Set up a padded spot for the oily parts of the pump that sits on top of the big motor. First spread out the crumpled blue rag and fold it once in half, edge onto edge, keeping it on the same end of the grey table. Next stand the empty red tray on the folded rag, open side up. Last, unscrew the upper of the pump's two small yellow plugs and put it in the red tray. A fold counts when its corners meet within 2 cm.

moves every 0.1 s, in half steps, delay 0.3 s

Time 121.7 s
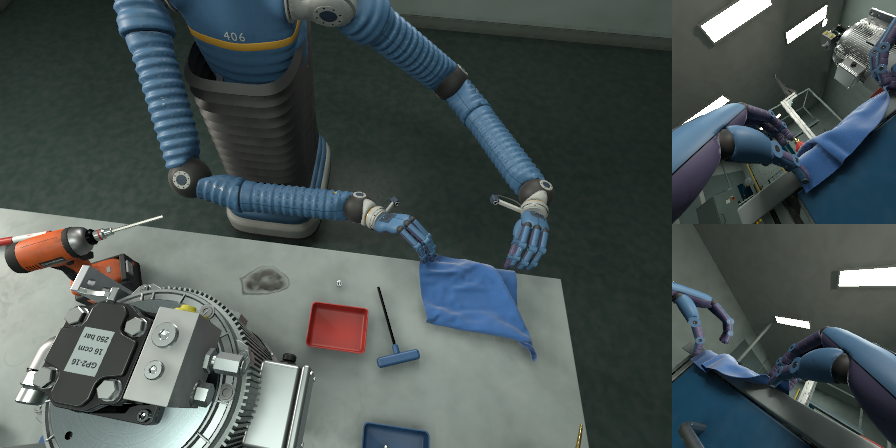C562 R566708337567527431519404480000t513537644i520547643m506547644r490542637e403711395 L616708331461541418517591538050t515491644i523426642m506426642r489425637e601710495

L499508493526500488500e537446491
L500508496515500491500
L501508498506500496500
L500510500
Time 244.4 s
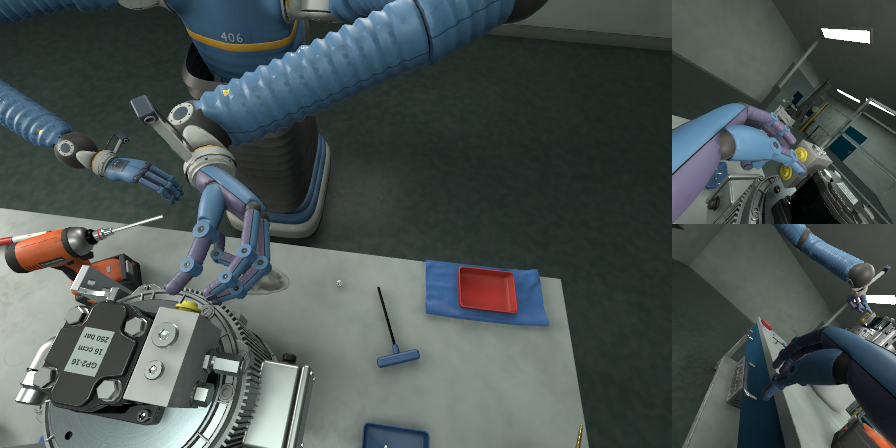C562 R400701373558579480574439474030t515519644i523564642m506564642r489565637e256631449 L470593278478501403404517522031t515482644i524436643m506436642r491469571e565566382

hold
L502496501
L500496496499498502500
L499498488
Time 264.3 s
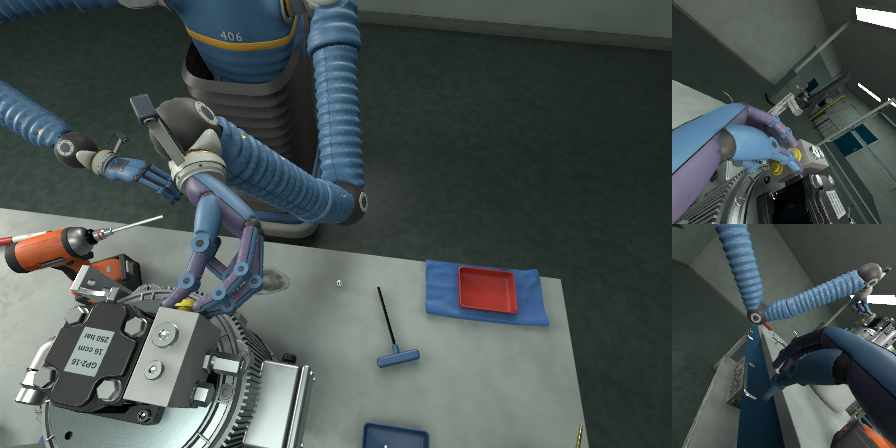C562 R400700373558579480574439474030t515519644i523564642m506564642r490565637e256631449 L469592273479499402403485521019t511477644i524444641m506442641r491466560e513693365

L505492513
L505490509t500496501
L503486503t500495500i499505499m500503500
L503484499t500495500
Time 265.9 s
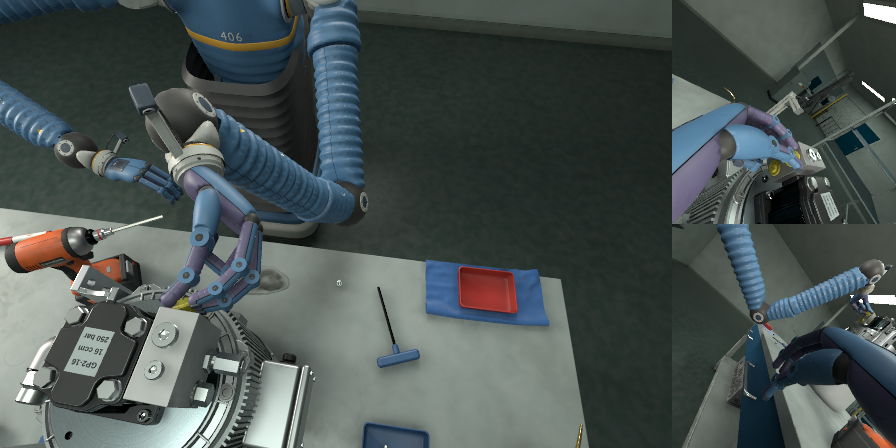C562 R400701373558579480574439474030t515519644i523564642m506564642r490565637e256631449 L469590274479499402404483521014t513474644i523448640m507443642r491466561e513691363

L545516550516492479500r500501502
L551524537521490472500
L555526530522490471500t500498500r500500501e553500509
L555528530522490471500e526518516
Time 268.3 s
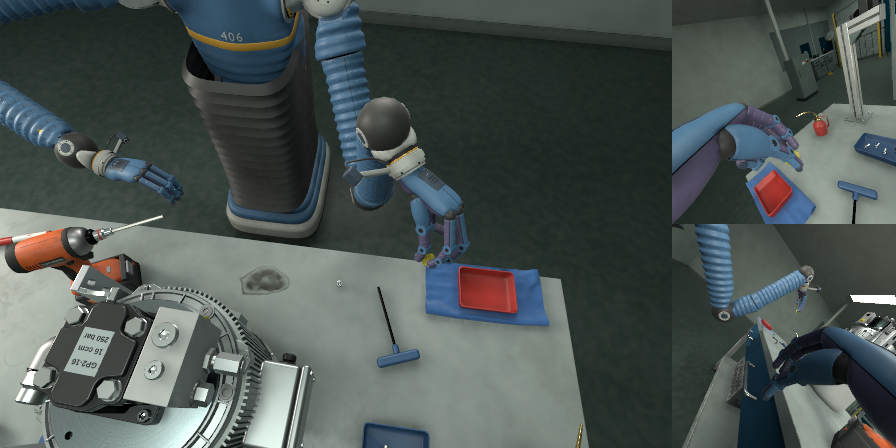C562 R400701374558579480574439474030t515519644i523564642m506564642r490565637e256631449 L548646308506585447421536549014t514474644i524447641m506442642r491468565e532723393

L589566508530516496500e562502537
L587564507530516496500e564498538
L583566505531516495500e575492543
L577562505528514495500e570490543
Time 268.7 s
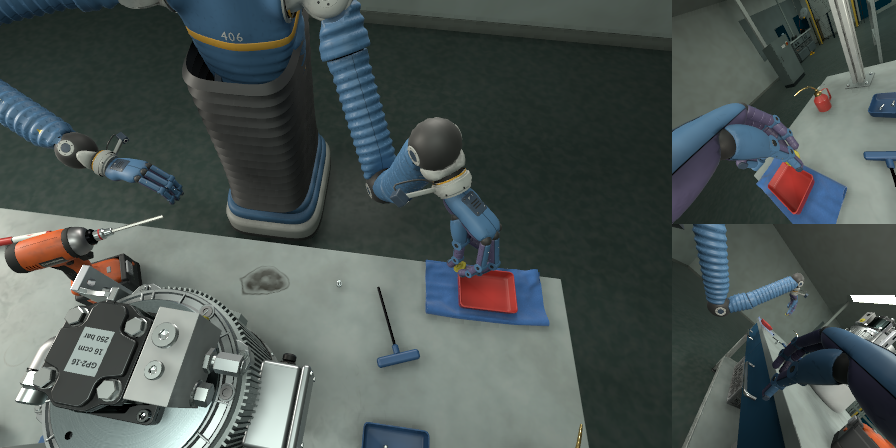C562 R401700373558579480574439474030t515519644i523564642m506564642r490565637e256631449 L567661310504594467428526565014t514474644i524447641m506442642r491468565e544724401

L562558504523510497500
L545548503516508499500
L530542503509504500500
L522536504504502502500
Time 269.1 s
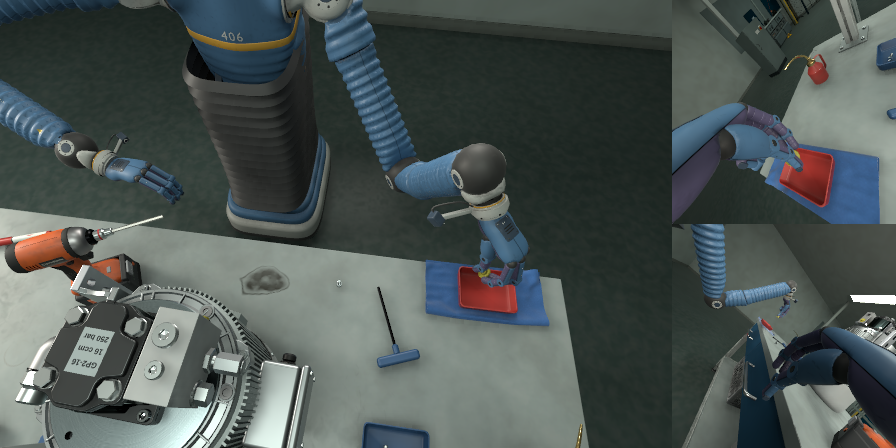C562 R401700373558579480574439474030t515519644i523564642m506564642r490565637e256631449 L584676312505599488437512577014t514474644i524447641m506442642r491468565e559723410

L521538503504500502500
L519540502504500502500
L517540501504500502500
L514540502503500503500
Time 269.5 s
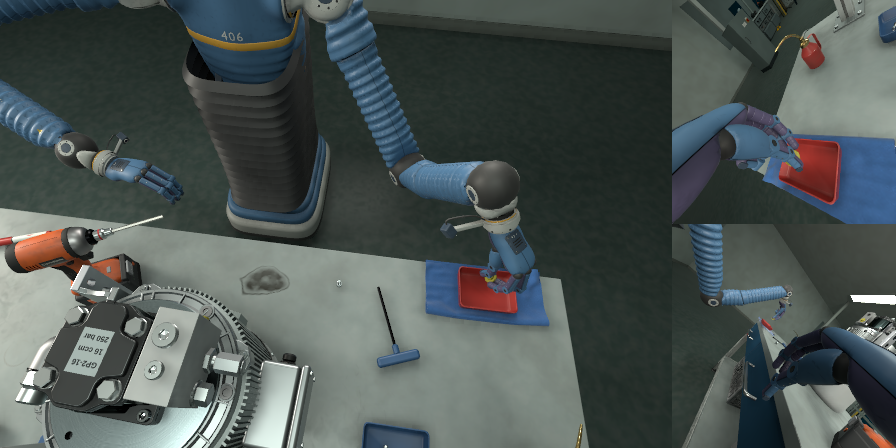C562 R401701373558579480574439474030t515519644i523564642m506564642r490565637e256631449 L590685313504600495439506579014t514474644i524447641m506442642r491468565e563724415

L513540501
L513542501504500502500
L513540501504500502500
L513532501
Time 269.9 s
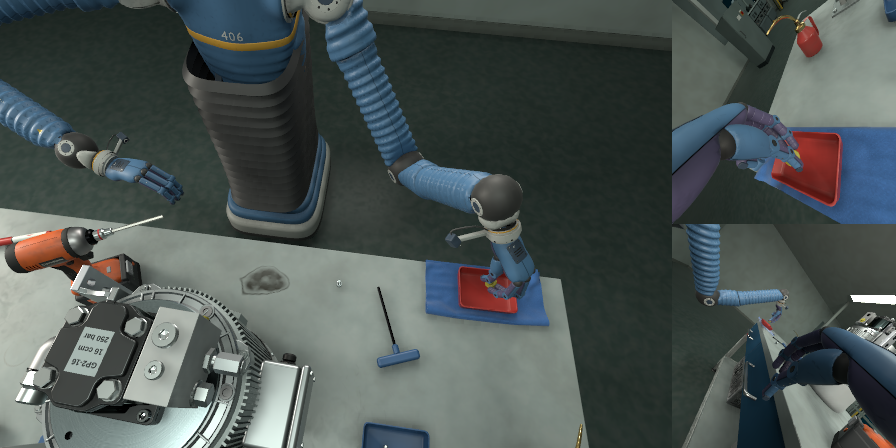C562 R401700373558579480574439474030t515519644i523564642m506564642r490565637e256631449 L594695313502600498439503579014t514474644i524447641m506442642r491468565e562727419

L506518501502500501500
L502504501
hold
hold
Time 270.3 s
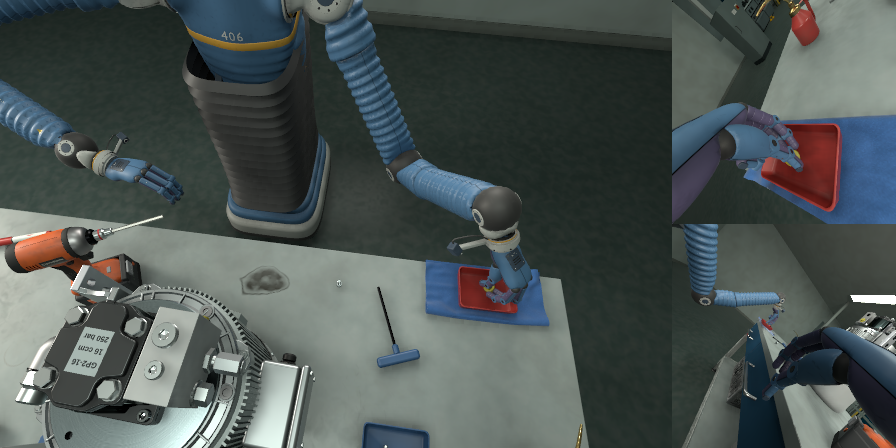C562 R401701373558579480574439474030t515519644i523564642m506564642r490565637e256631449 L596703313501600500439501579014t514474644i524447641m506442642r491468565e561730422

hold
hold
L497496501
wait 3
L501502503
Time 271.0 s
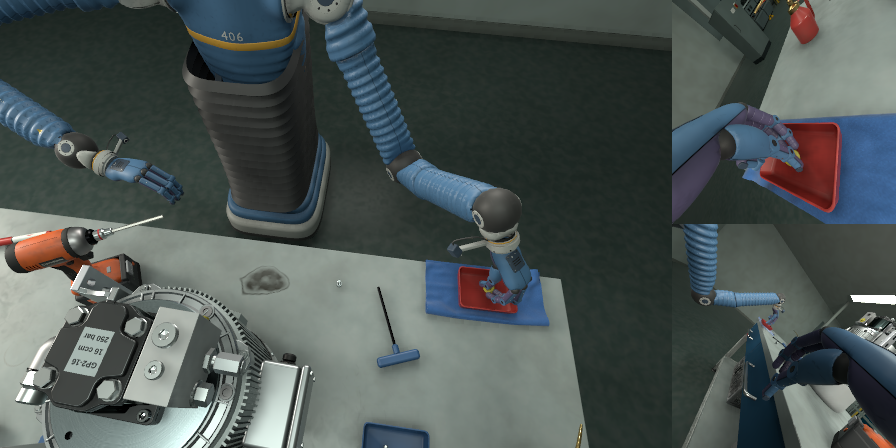C562 R401701373558579480574439474030t515519644i523564642m506564642r490565637e256631449 L596703313501600500439500579014t514474644i524447641m506442642r491468565e561730422

L501508503
L499506502
hold
hold
hold
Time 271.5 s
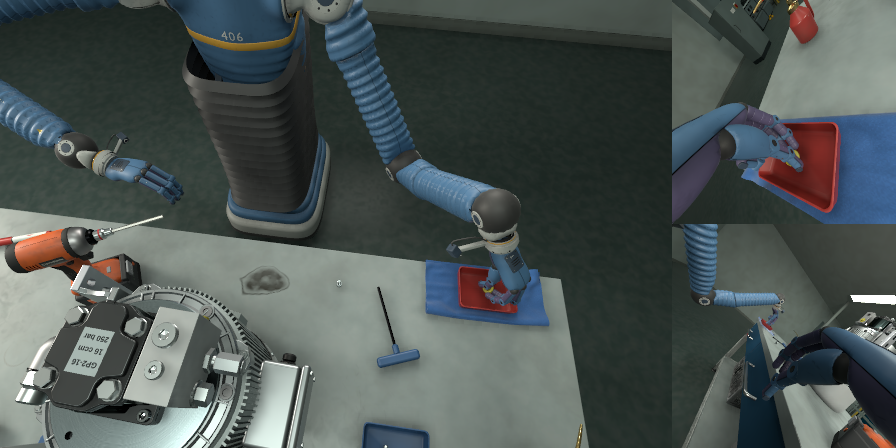C562 R401700373558579480574439474030t515519644i523564642m506564642r489565637e256631449 L596704313501600500439500579014t514474644i524447641m506443642r491468565e561730423

L499496502
hold
L502498501
hold
L499496502
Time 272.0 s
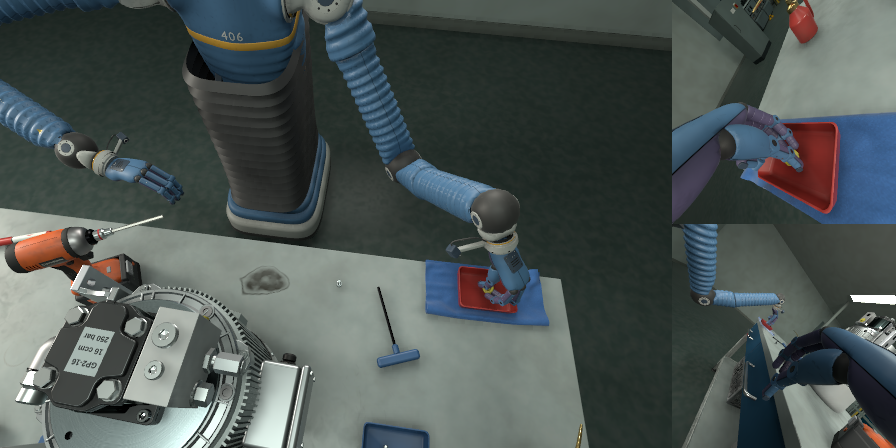C562 R401701373558579480574439474030t515519644i523564642m506564642r489565637e256631449 L596704313501600500439500579014t514474644i524447641m506443642r491468565e561730423

hold
hold
hold
Lt500498500m500502499
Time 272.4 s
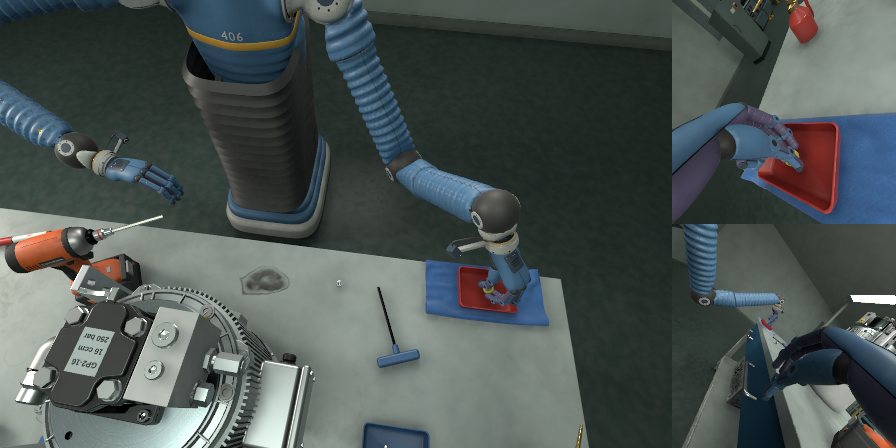C562 R401701373558579480574439474030t515519644i523564642m506564642r490565637e256631449 L596704313501600500439500579014t514474644i524447641m506443642r491468565e561730423

Lt500499500m500501500
Lt500501500m500499500
Li500499500
Lt500502500i500498500m500499500
Li500498500m500499500
Lt500504500i500496500m500496500
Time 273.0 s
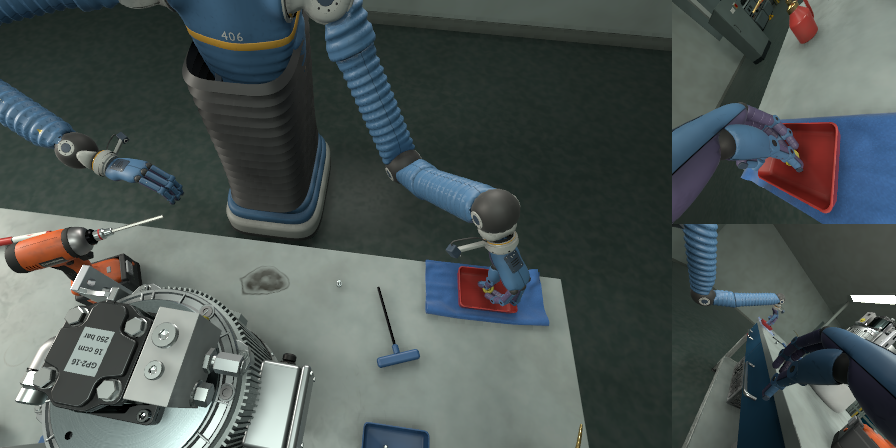C562 R401700373558579480574439474030t515519644i523564642m506564642r490565637e256631449 L596704313501600500439500579015t514474644i524447641m506442642r491468565e561730423

Lt500507500i500491500m500493500r500500502
Lt501510500i500488501m500491500r500501503
Lt501509500i500489501m500493500r500501504
Lt501505500
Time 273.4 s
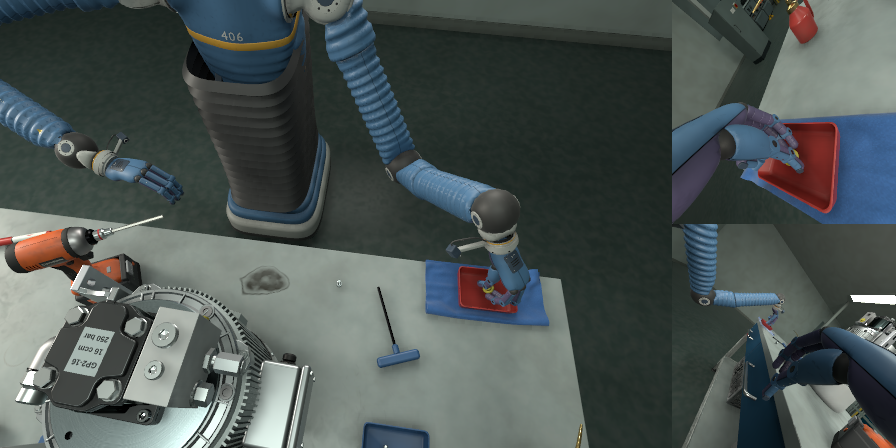C562 R401701373558579480574439474030t515519644i523564642m506564642r490565637e256631449 L596704313501600500439500579020t514477644i524444641m506440642r491468565e561730423

Lr500500502
hold
hold
hold
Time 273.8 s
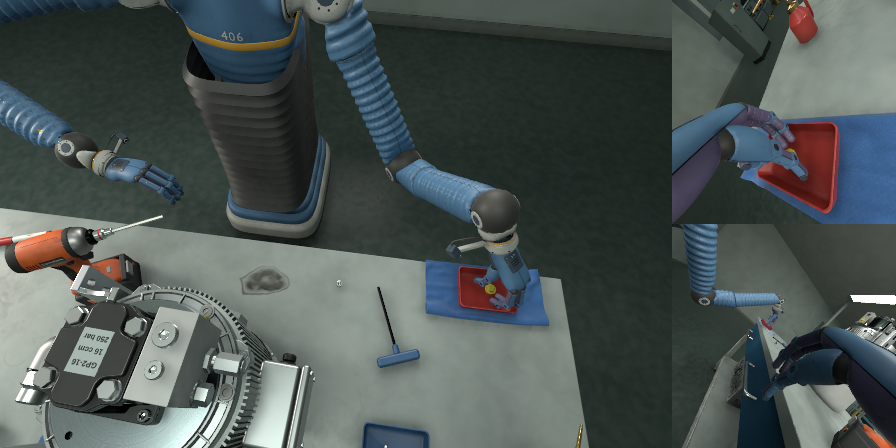C562 R401700373558579480574439474030t515519644i523564642m506564642r490565637e256631449 L596704313501600500439500579042t515487644i524431642m506430642r491469569e561730423

hold
L499492502
L501478503
L501462503
L501450503
L500442504
L499432511
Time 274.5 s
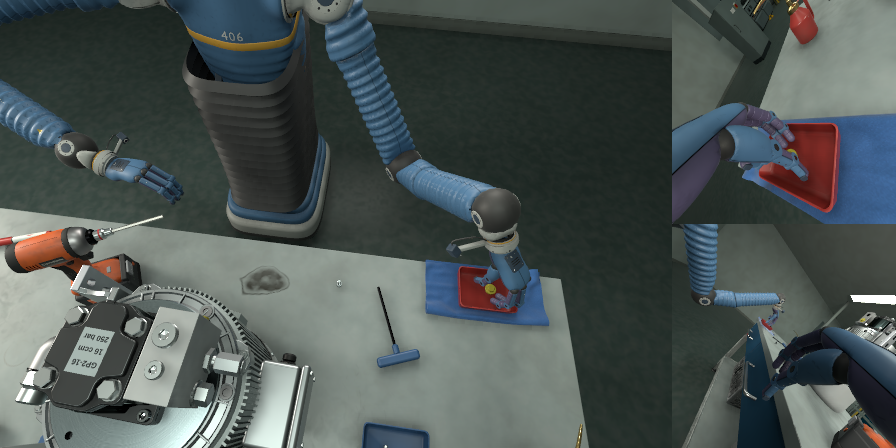C562 R401701373558579480574439474030t515519644i523564642m506564642r490565637e256631449 L596703313501600500439500579042t515487644i524430642m506430642r491468570e561730422

L498424519
L498416523
L497416525
L499428522
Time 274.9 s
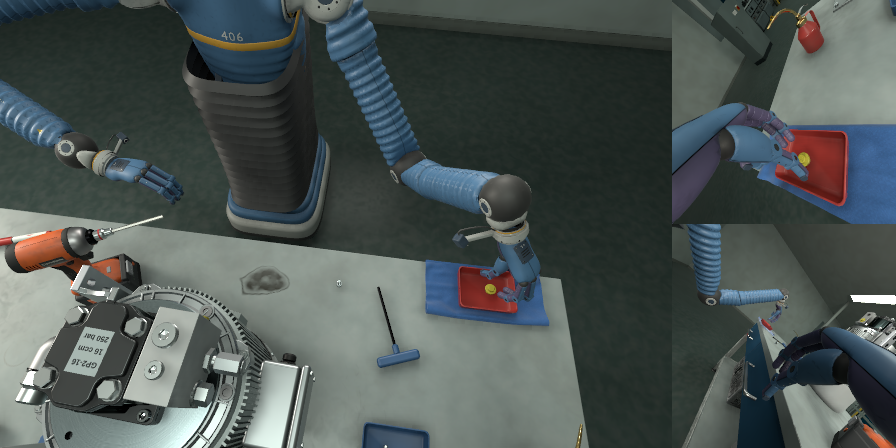C562 R401701373558579480574439474030t515519644i523564642m506564642r490565637e256631449 L596691314501600500439500579042t515487644i524430642m506430642r491468570e564725417

L499450517
L499474511
L500488504
hold
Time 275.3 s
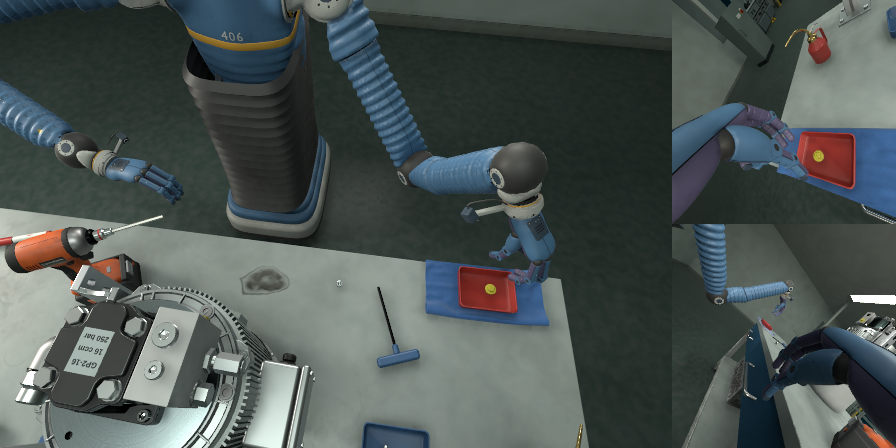C562 R401700373558579480574439474030t515519644i523564642m506564642r489565637e256631449 L596675318501600500439501579042t515487644i524430642m506430642r491468570e568718411

hold
hold
hold
hold
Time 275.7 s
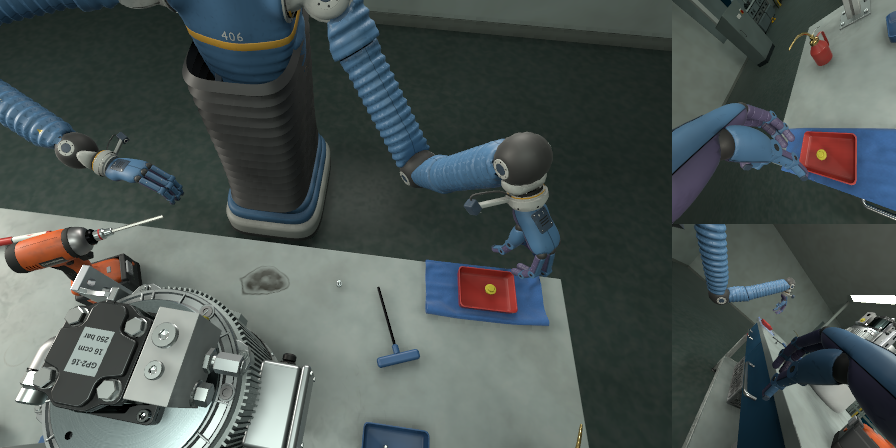C562 R401701373558579480574439474030t515519644i523564642m506564642r489565637e256631449 L596672319501600500439500579042t515487644i524430642m506430642r491468570e569717410

hold
hold
hold
hold
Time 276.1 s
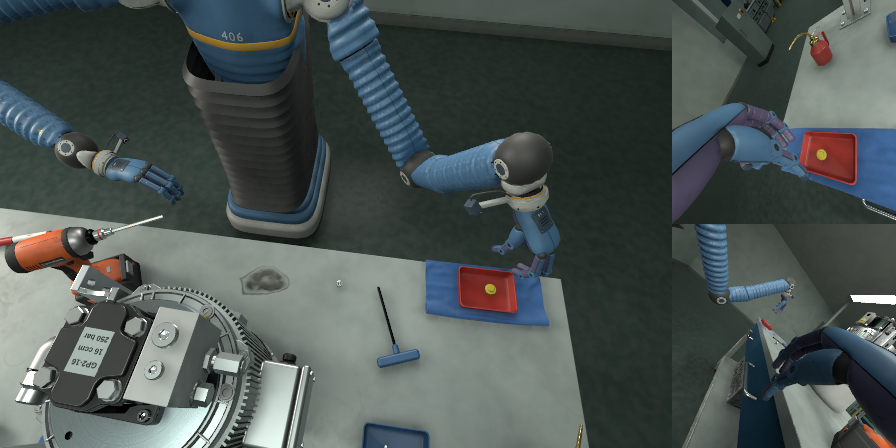C562 R401700373558579480574439474030t515519644i523564642m506564642r490565637e256631449 L596672319501600500439500579042t515487644i524430642m506430642r491468570e569717410

hold
hold
hold
hold
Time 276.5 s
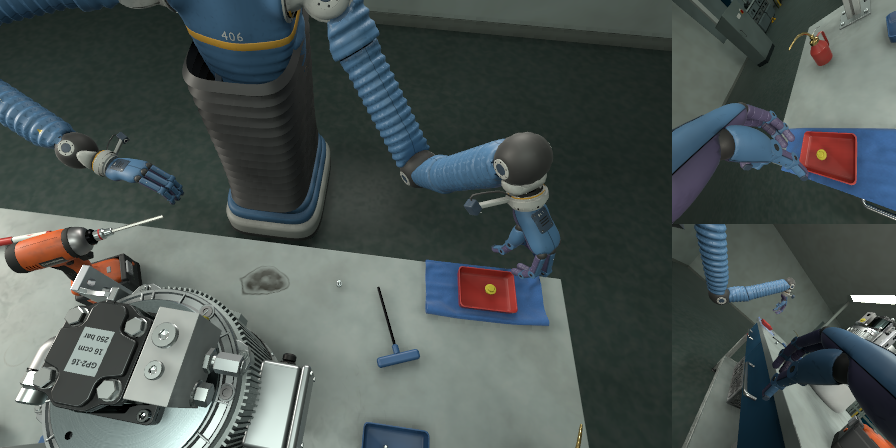C562 R401700373558579480574439474030t515519644i523564642m506564642r489565637e256631449 L596672319501600500439500579042t515487644i524430642m506430642r491468570e569717410

done
